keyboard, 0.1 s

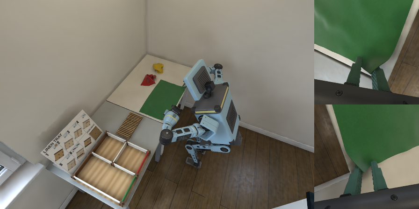R 367 1368 1424, -37 92 17, -83 -40 38, 20. L 131 1367 957, -37 91 17, 83 41 -38, 20. Base. Camera 2191, 3 77 64, 100 -4 0

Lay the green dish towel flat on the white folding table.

R> d1 r4 L> r4
